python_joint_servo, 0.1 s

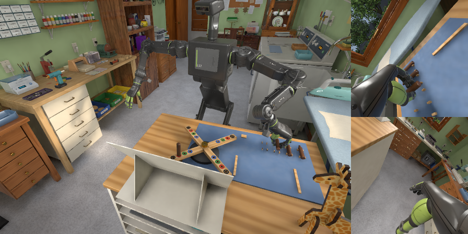R joints 63 91 -92 117 -134 34 -130, 396 -415 863, 0 0 -100, 100 0 0, 96, tips 15 -12 123, 21 106 124, 4 106 125, -13 107 122, -28 104 102. L joints 64 70 -79 90 53 -109 118, 378 535 888, -23 2 -97, 21 -97 -7, 13, tips 15 -30 125, 24 -59 126, 6 -59 125, -10 -42 57, -22 -42 52. Torso joints 440. Base. Camera 1193 465 1503, -69 -46 -56, -54 84 -3
right.servo_j([1.097, 1.592, -1.606, 2.033, -2.340, 0.598, -2.277])
right.gripper.move(0.096)
right.move_thumb(0.015, -0.012, 0.123)
right.move_index(0.021, 0.106, 0.124)
right.move_middle(0.004, 0.106, 0.125)
right.move_ring(-0.013, 0.107, 0.122)
right.move_little(-0.028, 0.104, 0.102)
left.servo_j([1.121, 1.215, -1.385, 1.578, 0.916, -1.899, 2.061])
left.gripper.move(0.013)
left.move_thumb(0.015, -0.030, 0.125)
left.move_index(0.024, -0.059, 0.126)
left.move_middle(0.006, -0.059, 0.125)
left.move_ring(-0.010, -0.042, 0.057)
left.move_little(-0.022, -0.042, 0.052)
torso.move(0.440)
base.move(0.000, 0.000, 0.000)

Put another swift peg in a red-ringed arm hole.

left.servo_j([1.138, 1.229, -1.371, 1.602, 0.919, -1.915, 2.049])
left.gripper.move(0.000)
left.move_thumb(0.016, -0.039, 0.122)
left.move_index(0.023, -0.054, 0.124)
left.move_middle(0.006, -0.055, 0.124)
